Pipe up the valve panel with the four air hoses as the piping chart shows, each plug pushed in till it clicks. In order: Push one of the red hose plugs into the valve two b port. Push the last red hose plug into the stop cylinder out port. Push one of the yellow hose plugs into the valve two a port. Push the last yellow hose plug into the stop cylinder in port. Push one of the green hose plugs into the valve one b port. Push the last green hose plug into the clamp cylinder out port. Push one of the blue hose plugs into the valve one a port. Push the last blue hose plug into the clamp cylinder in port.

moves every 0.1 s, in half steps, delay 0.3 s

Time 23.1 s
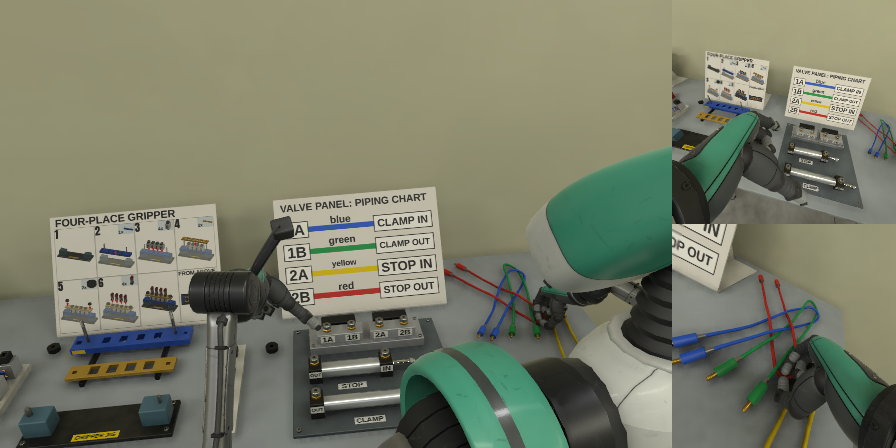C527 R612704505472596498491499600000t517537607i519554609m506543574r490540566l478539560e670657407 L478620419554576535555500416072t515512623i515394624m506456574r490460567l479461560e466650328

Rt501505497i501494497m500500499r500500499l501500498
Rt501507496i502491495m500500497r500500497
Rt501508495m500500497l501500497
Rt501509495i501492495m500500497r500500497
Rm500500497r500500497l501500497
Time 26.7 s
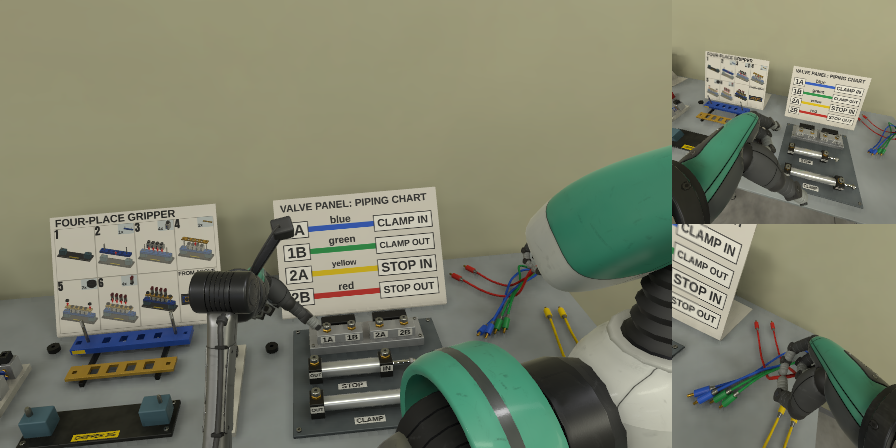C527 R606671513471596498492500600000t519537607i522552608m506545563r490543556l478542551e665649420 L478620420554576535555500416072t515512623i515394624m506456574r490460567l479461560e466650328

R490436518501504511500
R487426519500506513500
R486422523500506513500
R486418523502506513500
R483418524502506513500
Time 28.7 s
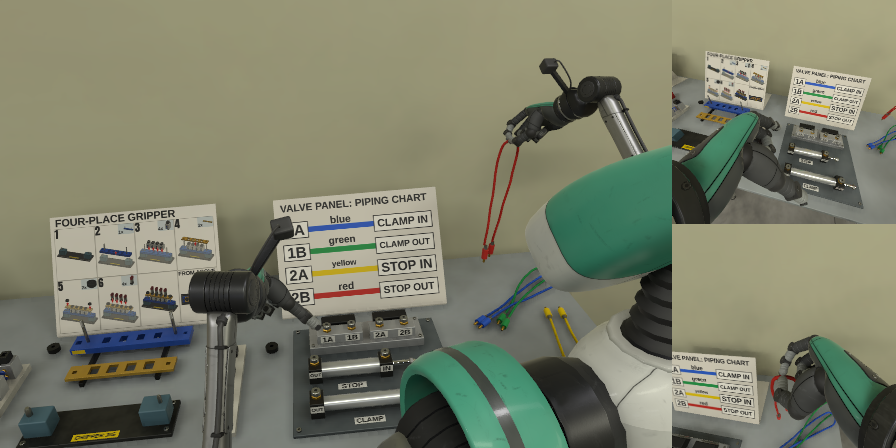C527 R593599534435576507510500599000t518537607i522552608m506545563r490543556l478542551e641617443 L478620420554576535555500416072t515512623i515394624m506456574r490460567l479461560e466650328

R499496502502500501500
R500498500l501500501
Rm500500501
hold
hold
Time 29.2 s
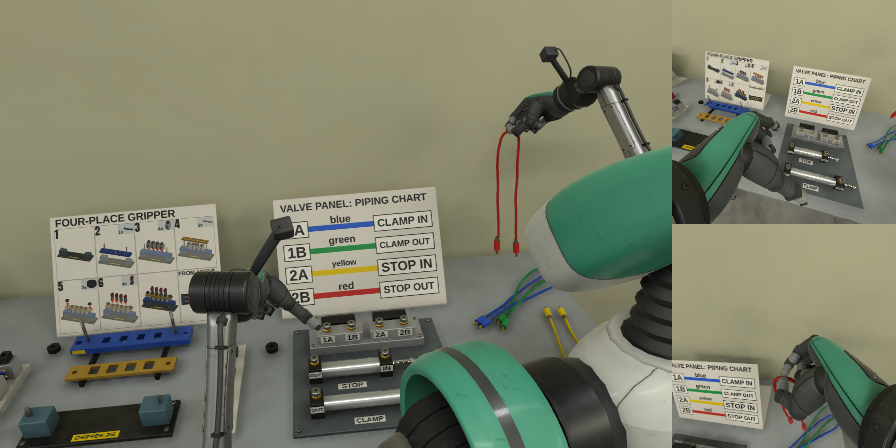C527 R592594535434574508512500599000t517536607i519552608m506544565r490542558l478541553e639614444 L478620420554576535555500416072t515512623i515394624m506456574r490460567l479461560e466650328

hold
hold
hold
hold
hold
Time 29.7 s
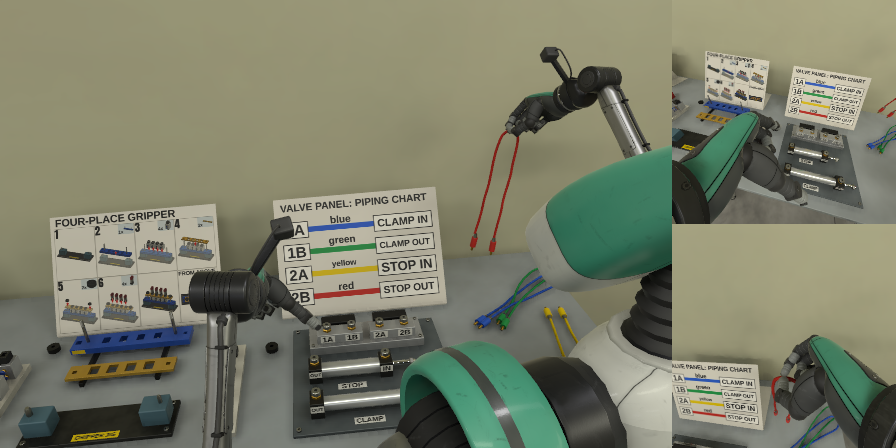C527 R592594535434574508512500599000t517537607i519552608m506544566r490542558l479541553e640614444 L478620420554576535555500416072t515512623i515394624m506456574r490460567l479461560e466650328

hold
hold
hold
hold
hold
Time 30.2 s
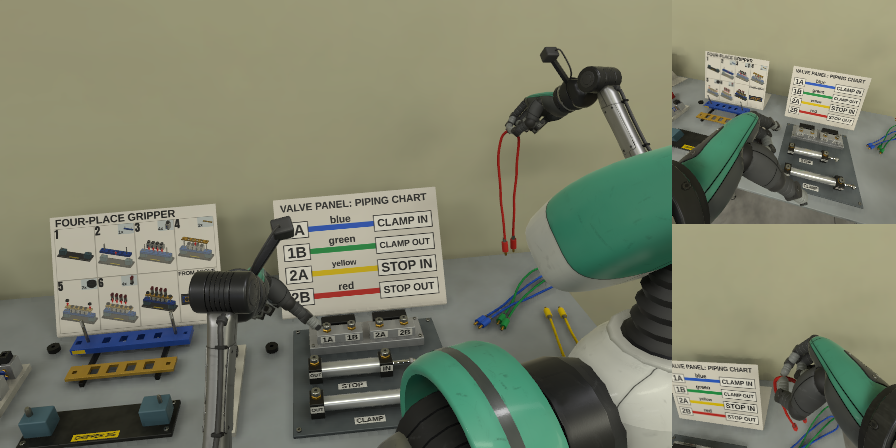C527 R592594535434574508512500599000t517536607i519553608m506544566r490542558l479541553e640614444 L478620420554576535555500416072t515512623i515394624m506456574r490460567l479461560e466650328

hold
hold
hold
hold
hold
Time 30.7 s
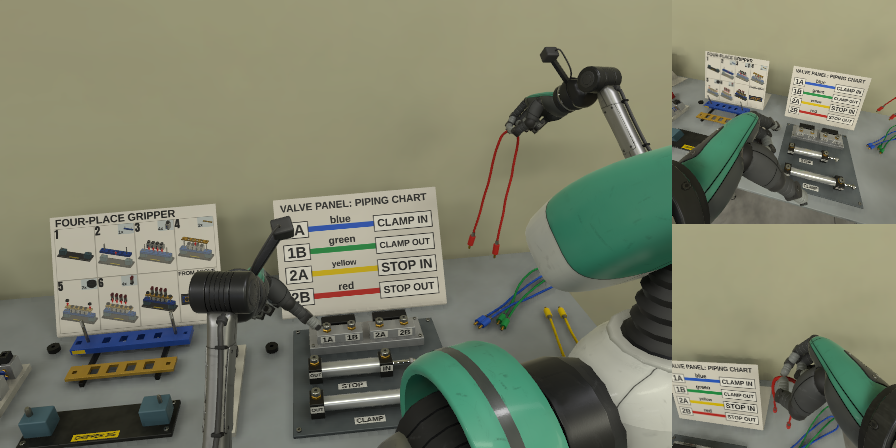C527 R592594535434574508512499599000t517536607i519553608m506544566r490542558l479541553e640614444 L478620420554576535555500416072t515512623i515394624m506456574r490460567l479461560e466650328

hold
hold
hold
hold
hold
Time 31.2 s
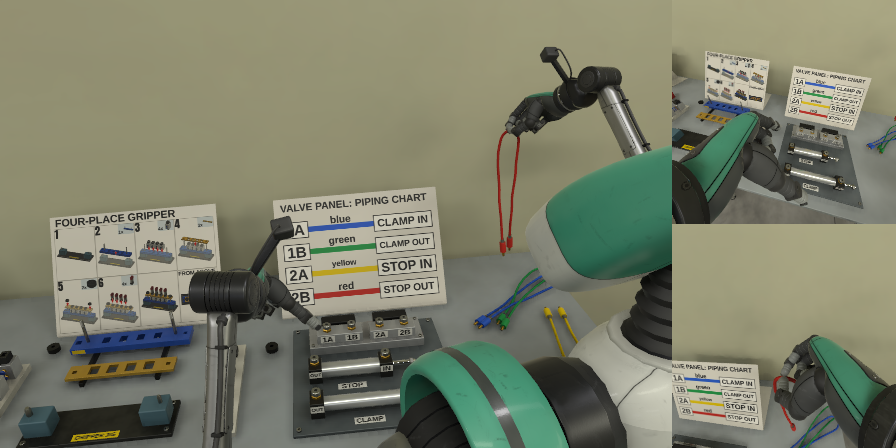C527 R592594535434574508512500599000t517536607i519553608m506544566r490542558l479541553e640614444 L478620420554576535555500416072t515512623i515394624m506456574r490460567l479461560e466650328

hold
hold
hold
hold
hold
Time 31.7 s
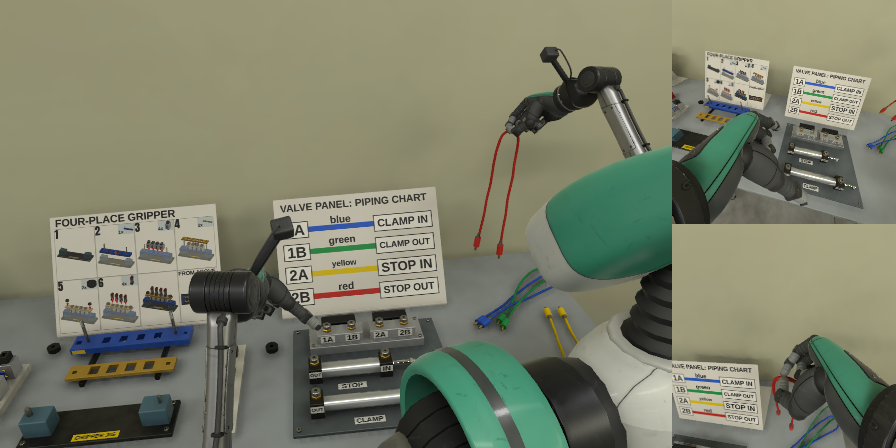C527 R592594535434574508512499599000t517536607i519553608m506544566r490542558l479541553e640614444 L478620420554576535555500416072t515512623i515394624m506456574r490460567l479461560e466650328

hold
hold
hold
hold
hold
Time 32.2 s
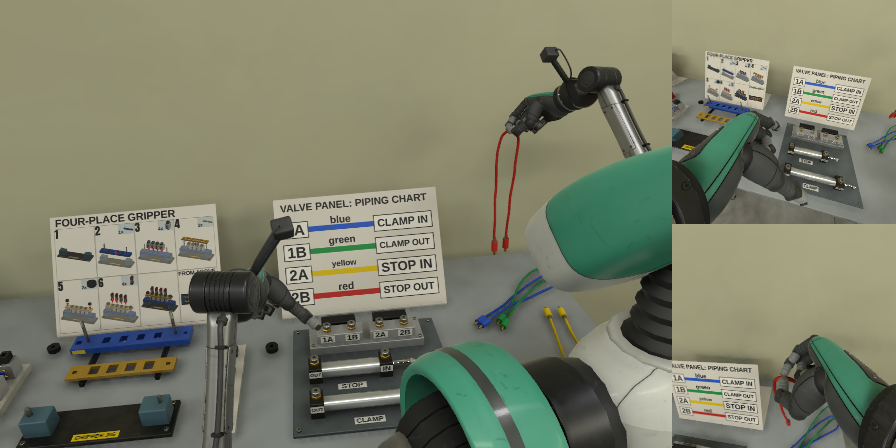C527 R592594535434574508512500599000t517536607i519553608m506544566r490542558l479541553e640614444 L478620420554576535555500416072t515512623i515394624m506456574r490460567l479461560e466650328

hold
hold
hold
hold
hold
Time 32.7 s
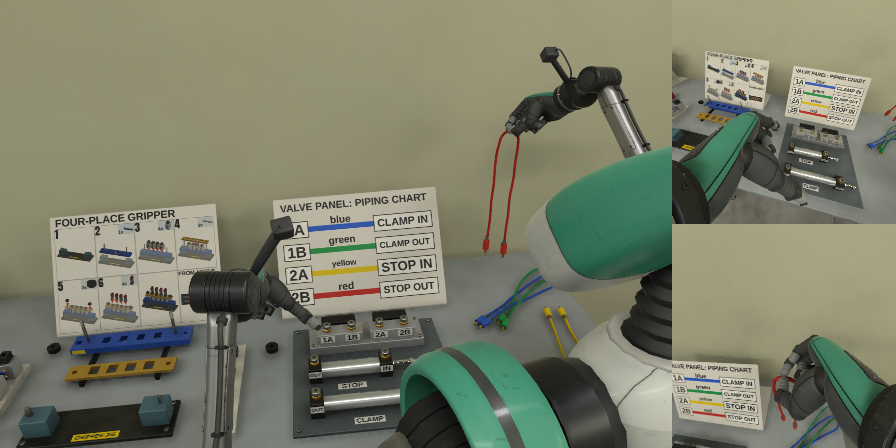C527 R592594535434574508512499599000t517536607i519553608m506544566r490542558l479541553e640614444 L478620420554576535555500416072t515512623i515394624m506456574r490460567l479461560e466650328

hold
hold
hold
hold
hold
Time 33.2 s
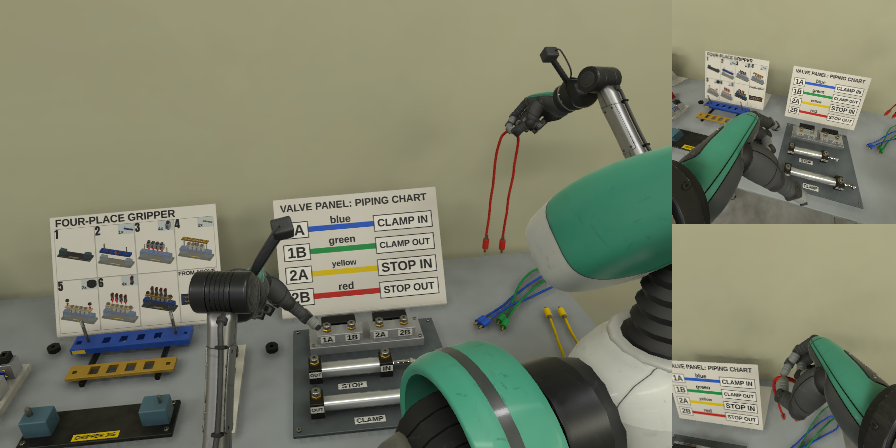C527 R592594535434574508512499599000t517536607i519552608m506544566r490542558l479541553e640614444 L478620420554576535555500416072t515512623i515394624m506456574r490460567l479461560e466650328

hold
hold
hold
hold
hold
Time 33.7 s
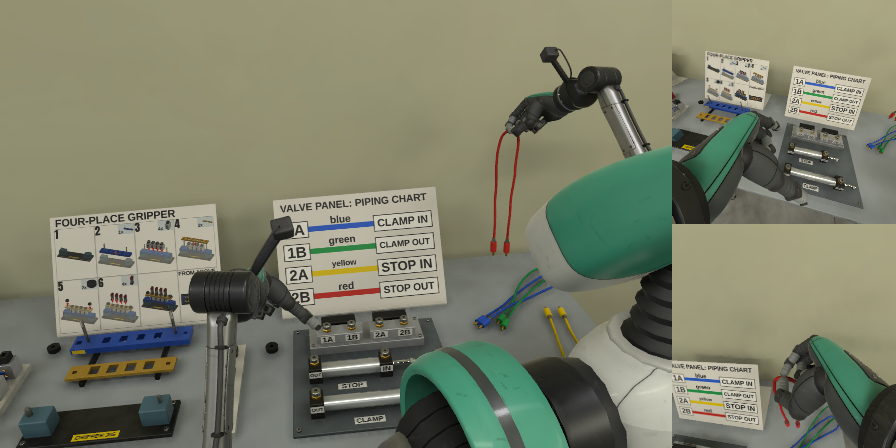C527 R592594535434574508512499599000t517536607i519552608m506544566r490542558l479541553e640614444 L478620420554576535555500416072t515512623i515394624m506456574r490460567l479461560e466650328

hold
hold
hold
hold
hold
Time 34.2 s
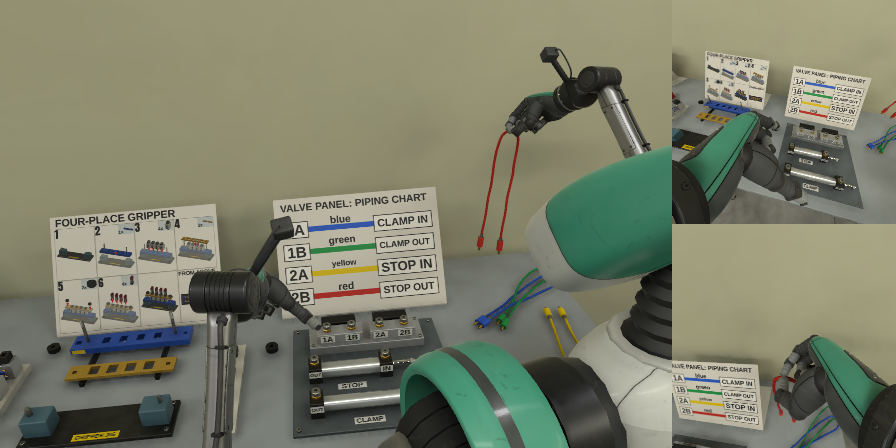C527 R592594535434574508512499599000t517536607i519552608m506544566r490542558l479541553e640614444 L478620420554576535555500416072t515512623i515394624m506456574r490460567l479461560e466650328

hold
hold
hold
hold
hold
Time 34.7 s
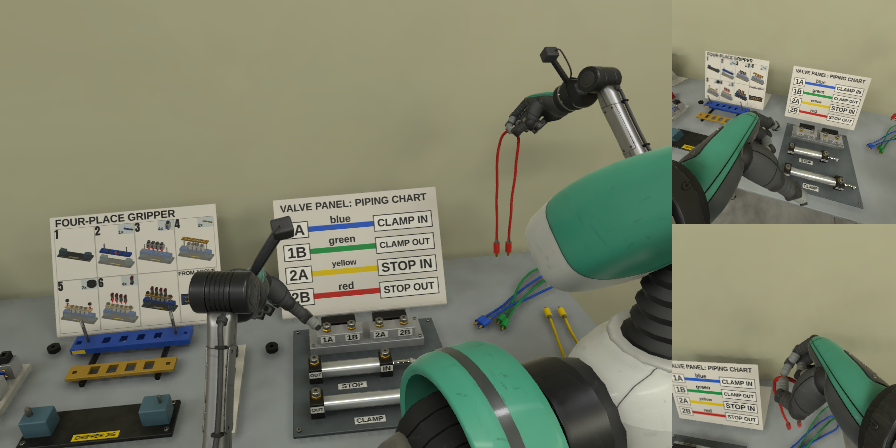C527 R592594535434574508512499599000t517536607i519552608m506544566r490542558l479541553e640614444 L478620420554576535555500416072t515512623i515394624m506456574r490460567l479461560e466650328

hold
hold
hold
hold
hold
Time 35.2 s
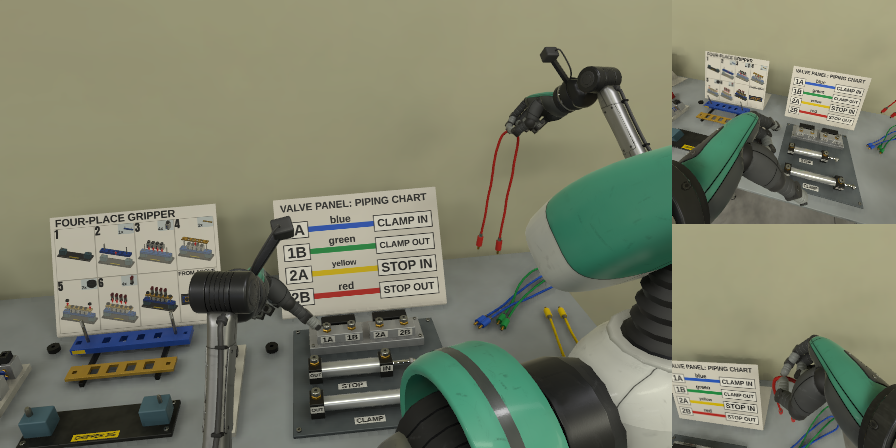C527 R592594535434574508512500599000t517536607i519552608m506544566r490542558l479541553e640614444 L478620420554576535555500416072t515512623i515394624m506456574r490460567l479461560e466650328

hold
hold
hold
R499500496
R497502490
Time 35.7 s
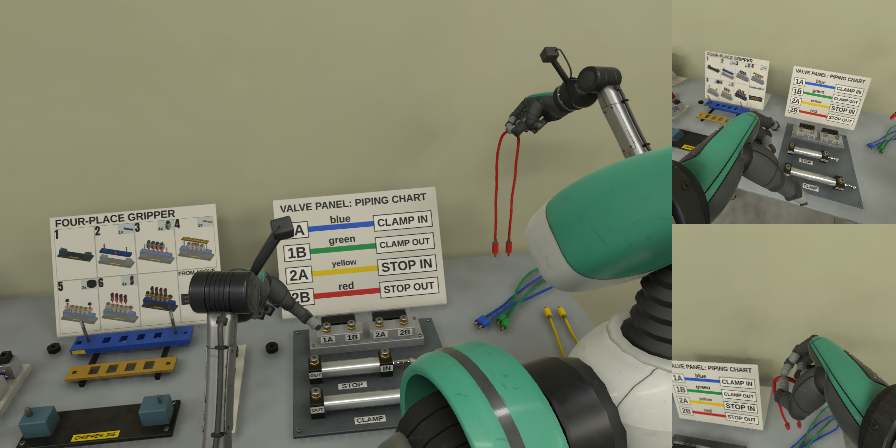C527 R592594535434574508512499599000t517536607i519552608m506544566r490542558l479541553e640614444 L478620420554576535555500416072t515512623i515394624m506456574r490460567l479461560e466650328

R495506484497498501500
R491508476497496501500
R488510466500494500500e517524493
R484512459500492500500 L500500500t500497501i500502501
R481514449500490500500 L506506508t500492502i500508502
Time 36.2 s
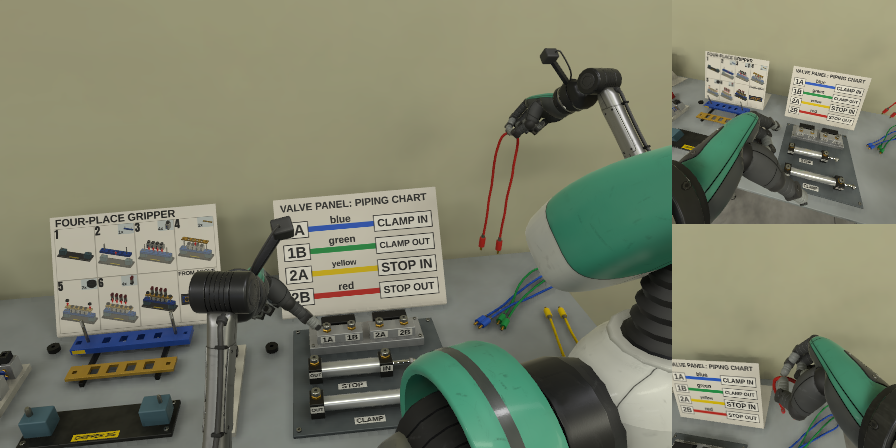C527 R591595533433574507511500599000t517536607i519553608m506544566r490542558l479541553e641617443 L478620420554576535555500416072t515512623i515394624m506456574r490460567l479461560e466650328

R476516439500490500500t501506497i501494497m500500499 L513514517499498502500t500489501i500512501
R474520428500488500500t501507497m500500498r500501499l500500499 L526526534499496502500t500488500i500511500
R470524420500486500500t501508496i501493496r499501498l500501498 L540538550500496500500t500490500i500507499e502506513
R468528413498486499500t501509495m500501498 L552548564500496500500t500489500i500508500
R467528411498486499500i502492495 L558556572502494501500t500487500i500512500
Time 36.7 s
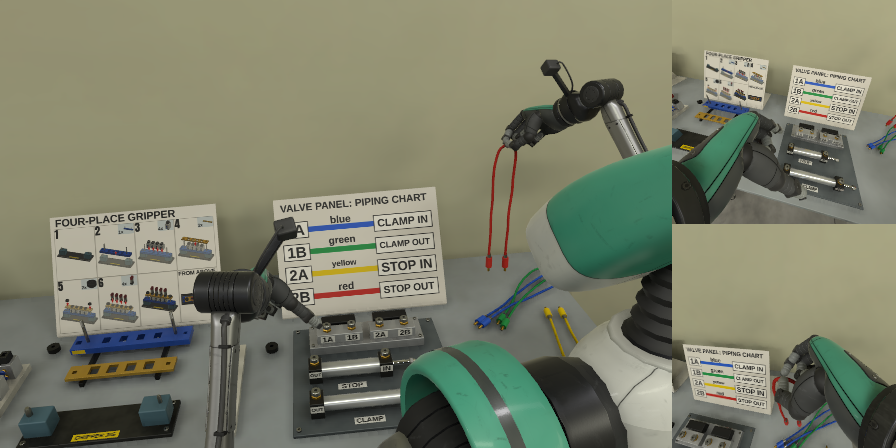C527 R586599519433574503504499600000t517536607i519552608m506544565r490542558l479541553e645627440 L480623422553577536555500417056t515503625i515406627m506456574r490460567l479461560e466650328

R466528408497484501500 L559558575502492501500t500489500i500511500
R465528410497484501500 L562560574t500490500i500510500
R466530414498484499500r500501499 L563560568501494498500t500491500i500512500
R470532422500486500500 L565560558503492499500t500491500i500512500
R473536432500488500500 L573558540502492501500t500491500i500506500
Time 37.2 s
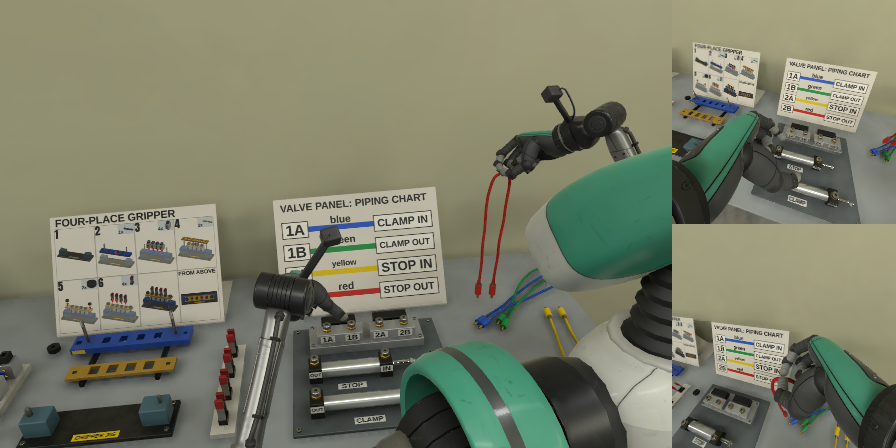C527 R577607496433574495492500600000t519536607i522551608m506545563r489543557l478542551e649639434 L494636440552577538559500419032t515485625i516421626m506456574r490460567l479461560e466652337

R478538440498488499500 L583558524502494501500t500497500i500504500
R484540448498490499500 L591560512500494500500t500496500
R488542456500492500500i498494496 L595562507500492500500t500495498i500508498r500500499
R490540467500494500500t499506496i497496497 L595558505500492500500t499498500i499501500
R491536476t499505497i497497498m500499501r500499501 L594556504500494500500
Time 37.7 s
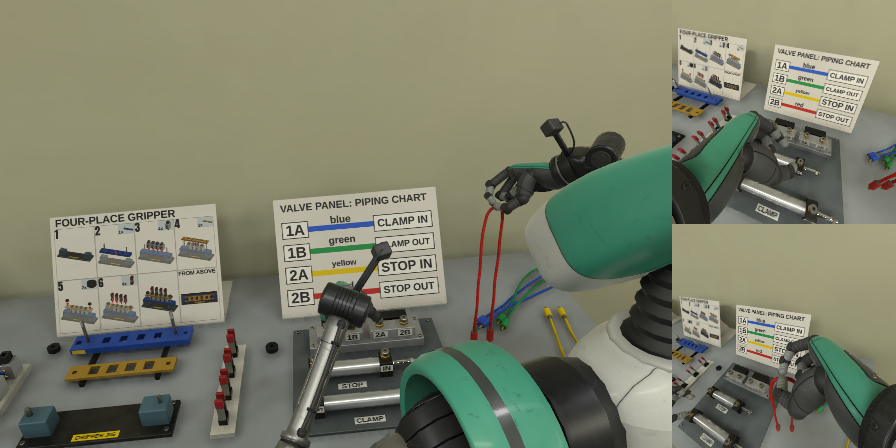C527 R570616477434574487481500598000t519536608i523551608m506545563r490543556l478542551e651648428 L513652451550576541563500423015t515474625i516433626m506456574r490460567l479461560e475661346

R494534485m500499502l500499501 L587556506500496500500t500501501
R496532492500498500500r500499502 L578556507500496500500
R499524497l501499502 L564550511
R501520498m500500501 L546542514500498500500
R500514500 L528530512
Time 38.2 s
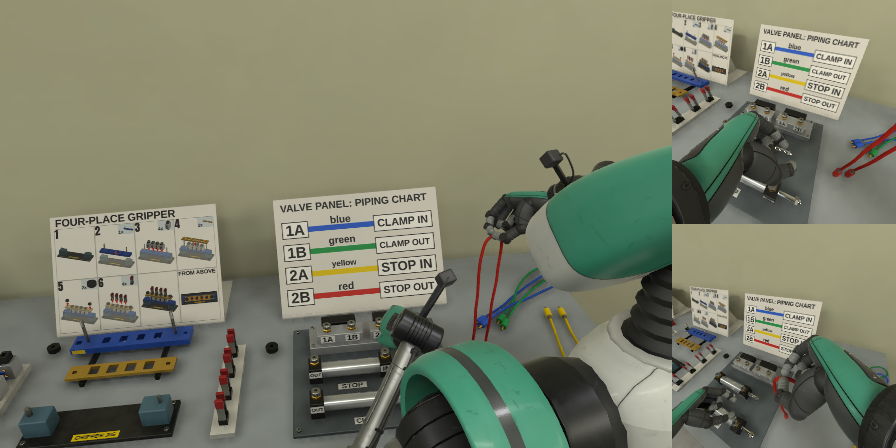C527 R568625471435574485478500598000t517536607i519552608m506545564r490543557l478542551e653654423 L535666453548577543567500426012t515472625i515435626m506456574r490460566l479461560e487669349

R498510499 L515520507
Rm500500501 L505510504
hold
hold
hold
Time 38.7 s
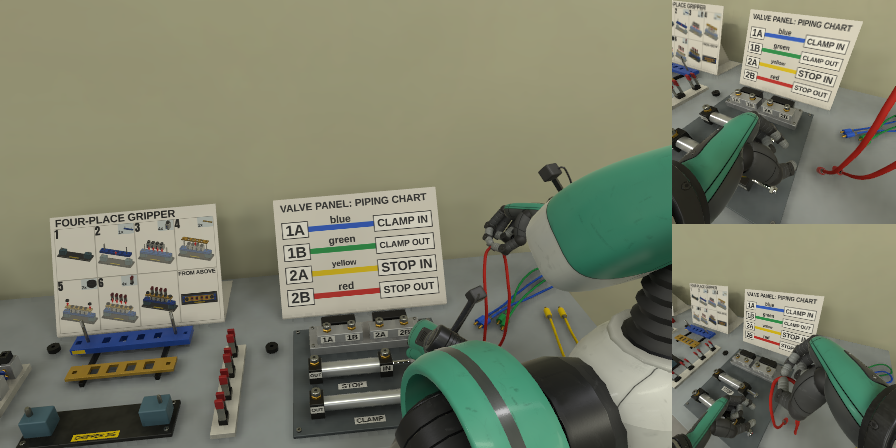C527 R567630470435574485477500597000t517536607i519552608m507544565r490542558l479541553e654656419 L546677455547577544569500427011t515472625i515435626m506456574r490460566l479461560e495673351

L502502501504502501500t500501500i500499500
L506506502506506502500
L510512501509514505500
L513516505514520509500e476492490
L518522508518524510500e474490489
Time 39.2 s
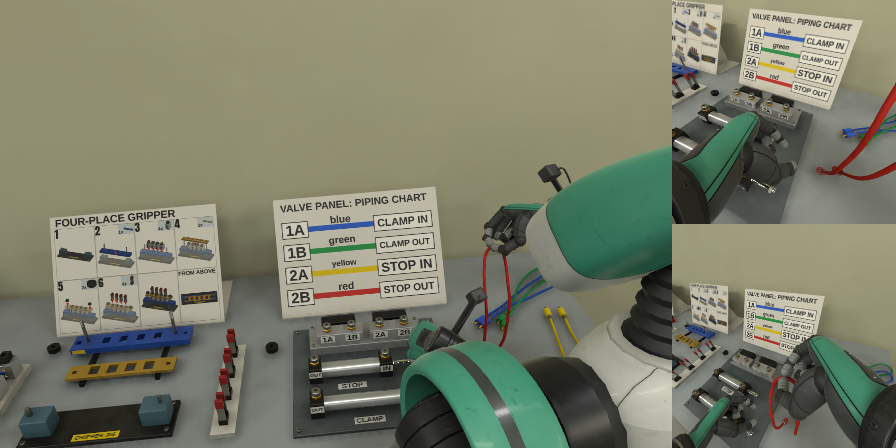C527 R567630470435574485477500597000t517536607i519552608m507544566r490542558l479541553e654656419 L546677456547576544568501426012t515472625i515434626m506456574r490460566l479461560e495673350

L522526510520528511500
L523524508521530512500
L521524507521530512500
L520526509521528512500
L521526512520528511500
